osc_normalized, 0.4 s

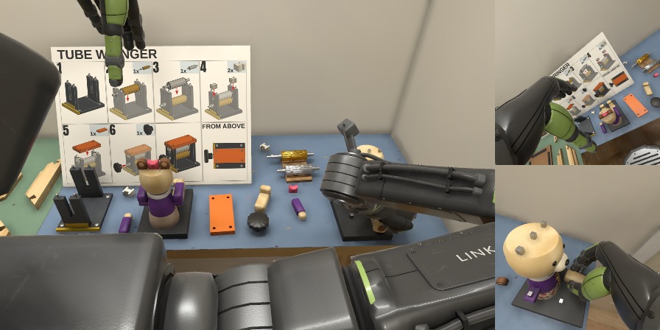R 368 -474 43, 43 -4 -90, -5 -100 2, 15, tips 17 32 124, 24 62 125, 7 62 125, -10 43 56, -22 42 51. L 354 -63 361, 0 0 -100, -100 0 0, 96, tips 15 12 123, 21 -106 124, 4 -106 125, -13 -107 122, -28 -104 102. Camera -110 -205 546, 78 -3 -62, -4 -100 0

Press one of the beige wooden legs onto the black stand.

[0.008, 0.001, 0.012, 0.000, 0.000, 0.000, 1.00, -0.007, 0.004, -0.005, 0.000, 0.000, 0.000, 0.000, 0.000, 0.000, 0.000, 0.000, 0.000, 0.000, 0.000, 0.000, 0.003, -0.001, -0.001, 0.000, 0.000, 0.000, -1.00, 0.000, 0.000, 0.000, 0.000, 0.000, 0.000, 0.000, 0.000, 0.000, 0.000, 0.000, 0.000, 0.000, 0.000, 0.000]
